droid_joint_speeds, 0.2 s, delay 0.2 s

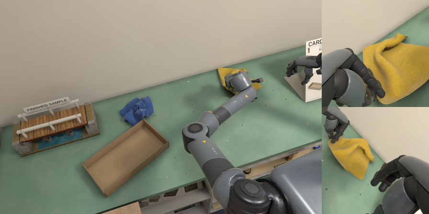R joints -4 73 14 130 68 -74 24, 501 -361 183, 0 0 -100, 99 17 0, 52, tips 17 12 123, 27 81 124, 6 81 125, -16 81 121. L joints 71 17 -75 76 39 -59 75, 647 -157 62, 1 -17 -98, -98 20 -4, 0, tips 9 -46 122, 23 -41 121, 6 -46 63, -14 -43 56. Torso joints 656. Camera -50 464 1027, 60 -19 -77, -38 -92 -7

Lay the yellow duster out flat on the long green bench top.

[0.00, 0.00, 0.00, 0.00, 0.00, 0.00, 0.00, 0.45, 0.000, 0.000, 0.000, 0.000, 0.000, 0.000, 0.000, 0.000, 0.000, 0.000, 0.000, 0.000, -0.08, 0.22, 0.03, 0.30, -0.05, -0.10, 0.02, 1.00, 0.000, 0.012, 0.005, 0.000, -0.010, 0.008, 0.000, 0.000, 0.000, 0.000, 0.000, 0.000, 0.000]
